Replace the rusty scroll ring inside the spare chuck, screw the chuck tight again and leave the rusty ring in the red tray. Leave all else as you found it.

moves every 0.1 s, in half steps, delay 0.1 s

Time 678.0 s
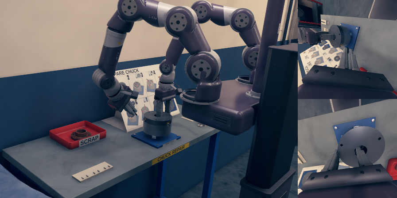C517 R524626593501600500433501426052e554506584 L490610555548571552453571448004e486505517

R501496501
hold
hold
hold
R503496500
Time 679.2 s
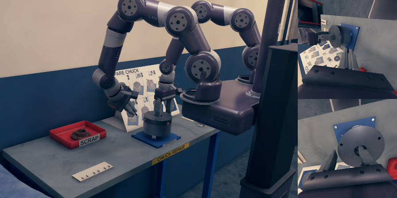C517 R524626593500600501433501426067e554506584 L490610555548571552453571448004e486505517

hold
R503498500499500501506
hold
R503500500500500500500
hold
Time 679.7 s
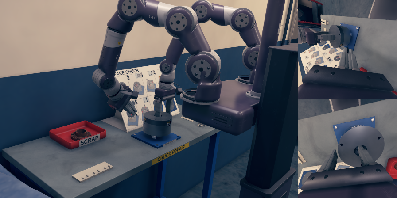C517 R524626593500600500433500426066e554506584 L490610555548571552453571448004e486505517

hold
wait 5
R504498502
hold
hold
hold
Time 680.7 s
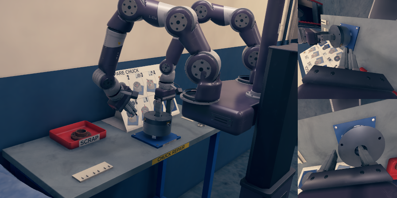C517 R524626593500600500433500426066e554506584 L490610555548571552453571448004e486505517

R503494500
R503490500
R503484500
R503480500
R503478500
R506476503500500500491
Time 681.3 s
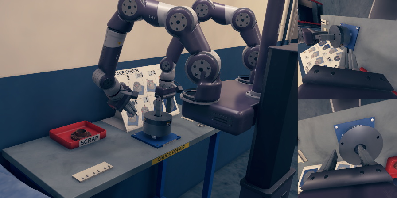C517 R524623593500600500433500426066e555504584 L490610555548571552453571448004e486505517

R517476512
R530476523500500500489
R547482535
R560486543500500500491
R568494546
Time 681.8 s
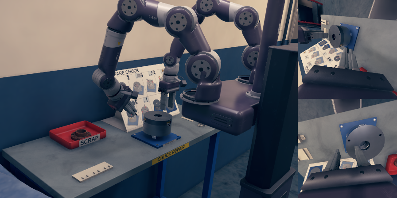C517 R529618598500600500433500426046e560499586 L490610555548571552453571448004e486505517

R570500544500500500491
R572504544
R574504546501500499492
R574506549
R574510549
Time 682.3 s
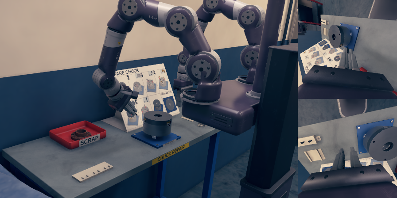C517 R547618610499600500433499426020e570496595 L490610555548571552453571448004e486505517

R572516550
R569524550
R569530550
R568530551
R565530551
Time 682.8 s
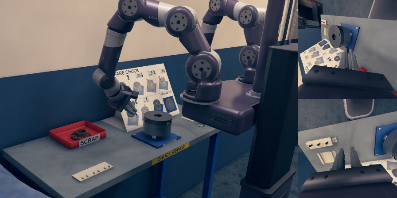C517 R565623622500600499433499426020e578499607 L490610555548571552453571448004e486505517

R562532548
R555536541
R544540535
R530542526
R518540516
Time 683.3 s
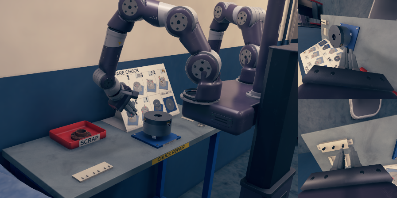C517 R579632634500600499433499426020e587507619 L490610555548571552453571447004e486505517

R508532509
R504524504
R503516500
R501508499
R501502499
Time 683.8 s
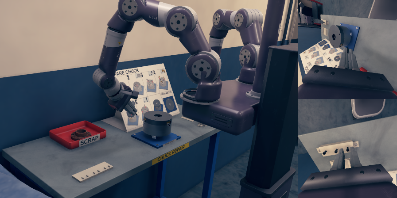C517 R581640636500600500433500426020e587515623 L490610555548571552453571447004e486505517

hold
hold
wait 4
R500498497
hold
hold
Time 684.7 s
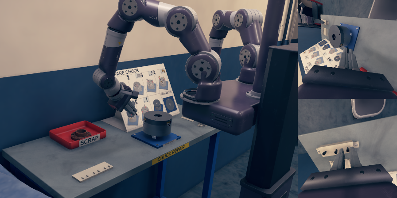C517 R581641636500600500433500426020e587515623 L490610555548571552453571447004e486505517

hold
R500504500500502500503
R499506499500502500497
R499508499500500500500
R500506497
R500506497
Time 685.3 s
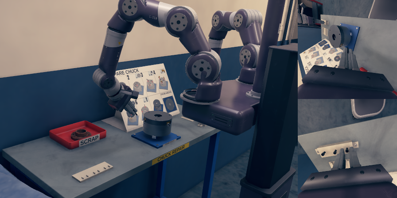C517 R581642636500600500432500426017e586516624 L490610555548571552453571447004e486505517

R501506499
hold
hold
hold
R501498499500500500483
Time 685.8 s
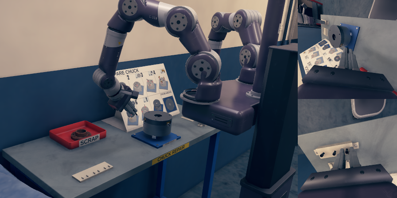C517 R581643636500600500433500426017e586517624 L490610555548571552453571447004e486505517

hold
hold
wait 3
R501496499
R501494499
R501488499
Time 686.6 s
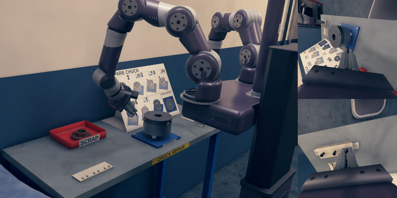C517 R581643636500600500433500426009e586517624 L490610555548571552453571447004e486505517

R501484499
R500480497
R499476496500496500500
R497464494500486500500
R495454491500476500500
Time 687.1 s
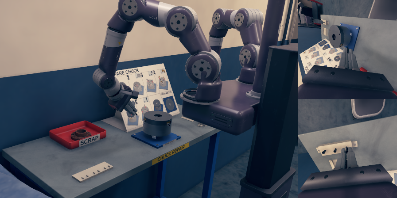C517 R580638636500600500434500425009e586513622 L490610555548571552453571447004e486505517

R488448484500464500500
R479446478500452500500
R467452471497444500500
R456460465497440500500
R450464462499436501500
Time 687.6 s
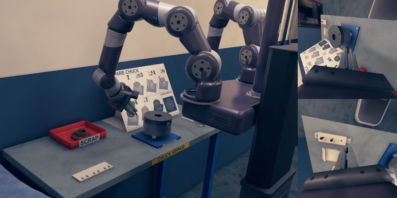C517 R575626631500600500468500405009e585502614 L490610555548571552453571447004e486505517

R447464459500434500500
R447466459500434500500
R449466460499434501500
R456472462499434501500
R460478464497434500500
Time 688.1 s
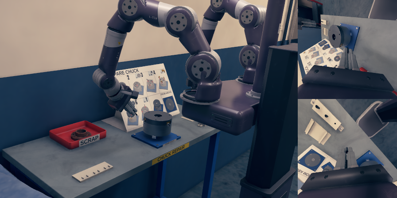C517 R561617621500600501526501404009e578495603 L490610555548571552453571447004e486505517

R466486467497434500500
R468488469499434501500
R471490469499434501500
R473490468500434500500
R473490468500434500500
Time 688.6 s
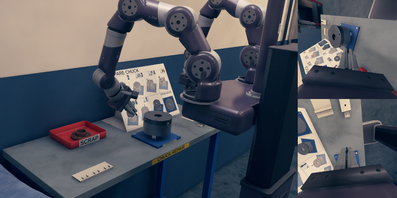C517 R552613613501600500576500435009e574492596 L490610555548571552453571447004e486505517

R473492471499436501500
R471494469499436501500
R471494469499436501500
R473496468499434501500
R473498468499436501500
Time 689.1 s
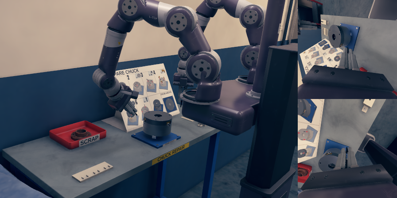C517 R544612605500600500599500488009e571491590 L490610555548571552453571447004e486505517

R471500467500436500500
R471502467500436500500
R473502468499434501500
R471500469499436501500
R474502470499438501500
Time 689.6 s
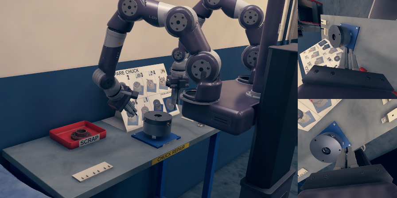C517 R536612596501600500589499546009e566492585 L490610555548571552453571447004e486505517

R477504472499440501500
R484508480499448501500
R491512484500458500500
R496514490500472500500
R499512496499484501500
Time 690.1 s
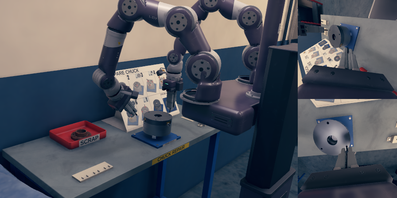C517 R531615590501600500558499581009e562495582 L490610555548571552453571447004e486505517

R501508499499492501500
hold
R503500500
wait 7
R504498502
hold
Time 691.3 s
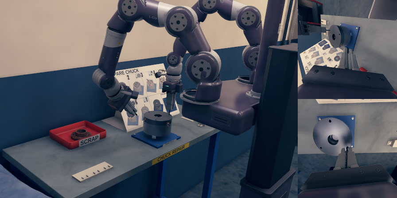C517 R531616590500600500554500584009e560496582 L490610555548571552453571448004e486505517

hold
hold
R504500499506500497500
R504500499510500496500
R503502500509500497500
hold
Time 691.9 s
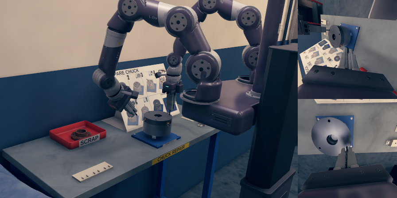C517 R531616590502600503554496584009e560497581 L490610555548571552453571447004e486505517

hold
hold
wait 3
R503500500
R503502500
R503504500
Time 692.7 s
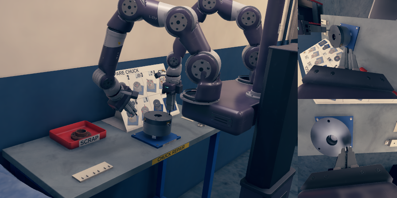C517 R531617590502600505554495584009e560497580 L490610555548571552453571448004e486505517

R503504500
R504506499
R504508499
R503510500
R503510500
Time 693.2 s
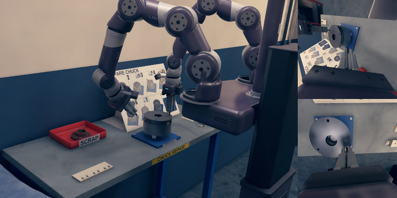C517 R531619590502600505554495584009e559498580 L490610555548571552453571448004e486505517

R503510500
R503508500
R501508499
R501506499
R503506500
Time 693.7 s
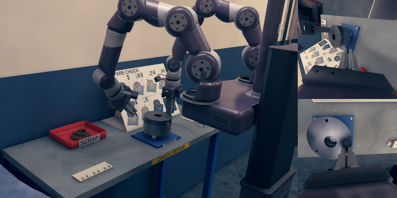C517 R531621590502600505554495584009e557500581 L490610555548571552453571448004e486505517

hold
R503502500
R503502500
hold
hold
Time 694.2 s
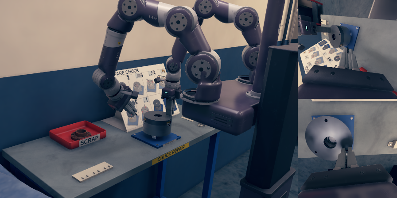C517 R531623590502600505554495584009e556501581 L490610555548571552453571448004e486505517

hold
hold
hold
R501500501499500501500
R501500501494500503500
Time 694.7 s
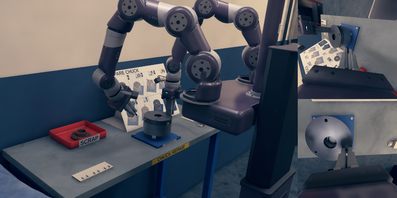C517 R531623590502600505554495584009e556501581 L490610555548571552453571448004e486505517

R501500501493500504500
R501500501496502504500
R501500501499516501500
R501500501499536501500
R501500501499568501500
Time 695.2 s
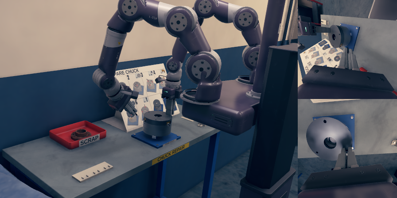C517 R531623590500600500561500580009e557501583 L490610555548571552453571448004e486505517

R501500501500598500500
R501500501500612500500
R501500501501616501500
R503500500500616500500
R503500500500616500500
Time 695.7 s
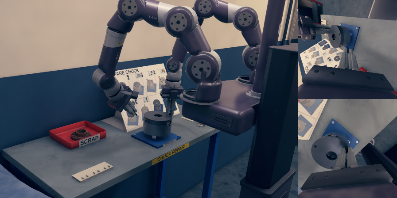C517 R531623590500600500600500502009e557501583 L490610555548571552453571448004e486505517

R503500500500616500500
R503500500500616500500
R504500502500616500500
R504500502500616500500
R504500502500616500500
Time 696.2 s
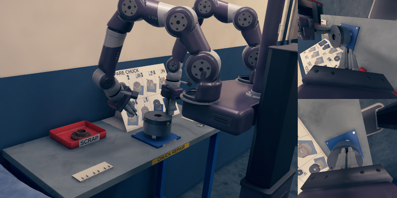C517 R531623590500600500551500414009e557501583 L490610555548571552453571448004e486505517

R503500500500616500500
R503500500500616500500
R503500500500616500500
R503500500500616500500
R504500499500616500500
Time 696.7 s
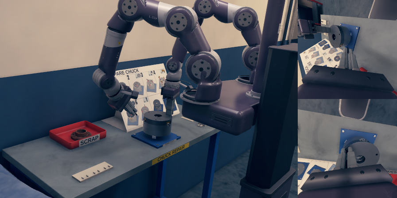C517 R531623590500600500451500413009e557501583 L490610555548571552453571448004e486505517

R504500499500616500500
R504500499500614500500
R504500499500614500500
R504500499500616500500
R503500497499616501500
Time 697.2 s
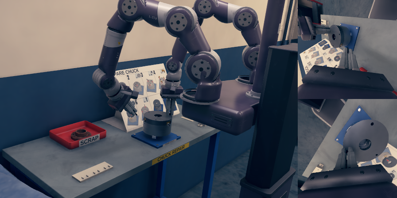C517 R531623590500600500400500498009e557501583 L490610555548571552453571448004e486505517

R503500497500616500500
R503500497500616500500
R503500497501616501500
R503500497501616501500
R501498499499610501500
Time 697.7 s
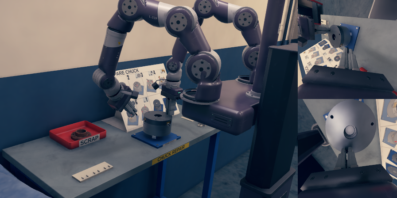C517 R531623590500600501448500586009e557501583 L490610555548571552453571448004e486505517

R501500499499586501500
R501500499500554500500
R503500500500526500500
hold
hold
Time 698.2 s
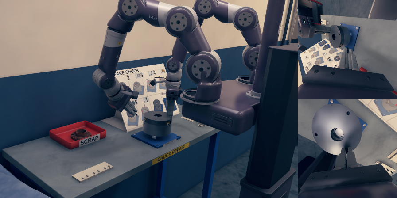C517 R531623590500600500502500600009e557501583 L490610555548571552453571448004e486505517

R503500500500500500515
R503500500500500500508
hold
hold
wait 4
R501498499500484500500
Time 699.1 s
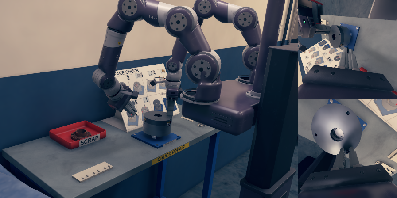C517 R531623590500600500502500600017e557501583 L490610555548571552453571448004e486505517

R501498499500464500500
R503500500500430500500
R503500500500402500500
R503498500500388500500
R503498500499384501500
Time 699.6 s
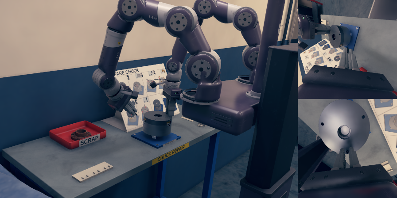C517 R531623590501600500457500590017e556502583 L490610555548571552453571448004e486505517

R503498500499384501500
R503498500500384500500
R503498500500384500500
R503498500500384500500
R503500500500384500500
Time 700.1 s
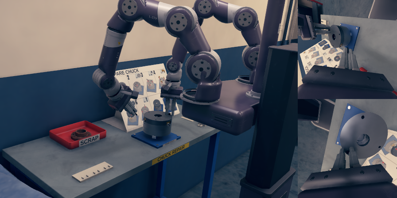C517 R531623590500600500400500508017e557501583 L490610555548571552453571448004e486505517

R503500500500384500500
R503500500500384500500
R501498501500384500500
R503498500500384500500
R503498500500386500500e507504499 Le499500501
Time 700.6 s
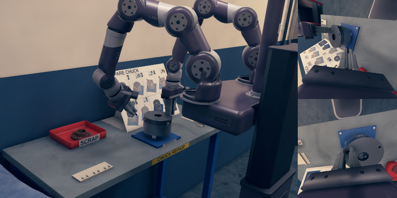C517 R531623590500600500444500417017e556501583 L490610555548571552453571448004e486505517

R503498500500386500500
R503498500500384500500
R503498500500384500500
R503500500500384500500
R501498499500384500500
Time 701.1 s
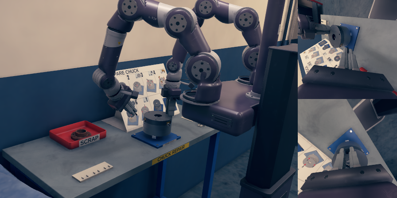C517 R531623590500600500543500410017e557502583 L490610555548571552453571448004e486505517

R501498499500384500500
R503498500500384500500
R503498500500384500500
R503498500501384501500
R503500500501384501500
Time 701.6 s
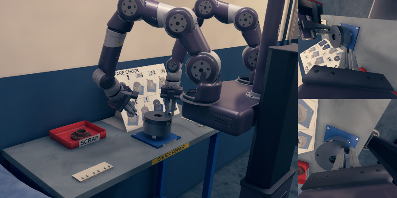C517 R531623590501600500600499492017e557502583 L490610555548571552453571448004e486505517

R503498500500384500500
R503498500500390500500
R503498500500416500500
R503500500500446500500
R503500500500474500500
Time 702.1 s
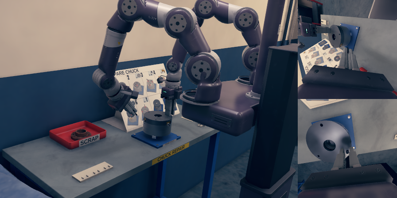C517 R531623590500600500564499577017e557502582 L490610555548571552453571448004e486505517

hold
R503498500
R503498500499500501483
hold
hold
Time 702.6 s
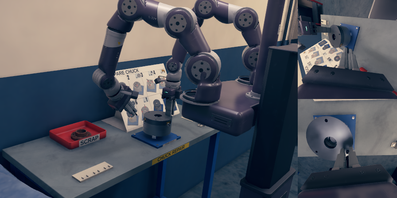C517 R531623590500600500554500584009e557502583 L490610555548571552453571448004e486505517

hold
R503498500500504500500
R503498500500516500500
R503500500500534500500
R503500500500568500500
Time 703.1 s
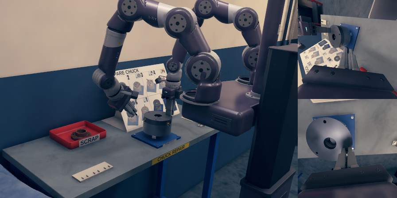C517 R531623590500600500560500580009e557502583 L490610555548571552453571448004e486505517

R503500500500598500500
R503500500500612500500
R503500500500616500500
R503498500500616500500
R503498500500616500500
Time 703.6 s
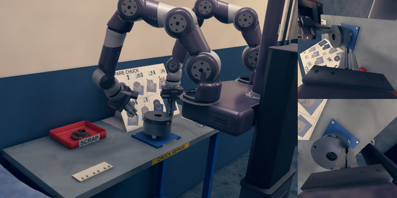C517 R531623590500600500600500501009e557502583 L490610555548571552453571448004e486505517

R503498500500616500500
R503498500500616500500
R503498500500616500500
R503498500500616500500
R503498500500616500500
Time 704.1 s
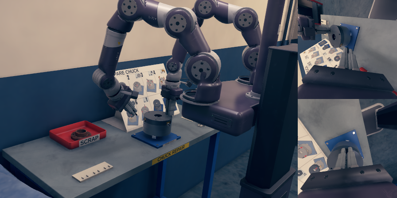C517 R531623590500600500551500414009e557502583 L490610555548571552453571448004e486505517

R503498500500616500500
R503498500500616500500
R504498499500614500500
R504498499500614500500
R504498499500616500500
